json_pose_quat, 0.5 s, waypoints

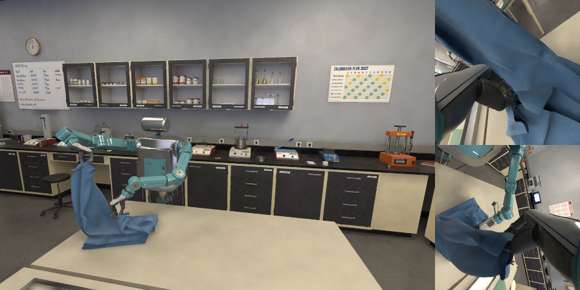R 612 -150 439, 36 24 -90, -49 87 4, 1, tips 15 36 125, 22 52 126, 5 53 127. L 588 19 135, 11 5 -99, -46 89 0, 0, tips 15 -36 124, 22 -49 125, 7 -49 126. Base. Camera 1535 862 778, -96 -23 -18, -24 97 1
{"right": {"position": [0.612, -0.150, 0.439], "rotation": [0.209, -0.242, 0.944, 0.076], "gripper": 0.001, "thumb": [0.015, 0.036, 0.125], "index": [0.022, 0.052, 0.126], "middle": [0.005, 0.053, 0.127]}, "left": {"position": [0.588, 0.019, 0.135], "rotation": [0.058, -0.236, 0.970, 0.013], "gripper": 0.000, "thumb": [0.015, -0.036, 0.124], "index": [0.022, -0.049, 0.125], "middle": [0.007, -0.049, 0.126]}, "base": [0.000, 0.000, 0.000]}

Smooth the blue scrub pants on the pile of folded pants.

{"right": {"position": [0.612, -0.151, 0.440], "gripper": 0.000, "thumb": [0.019, 0.069, 0.111], "index": [0.019, 0.031, 0.116], "middle": [0.005, 0.040, 0.120]}, "left": {"position": [0.595, 0.005, 0.101], "rotation": [0.062, -0.237, 0.970, -0.005], "thumb": [0.019, -0.064, 0.112], "index": [0.019, -0.031, 0.116], "middle": [0.005, -0.037, 0.119]}}
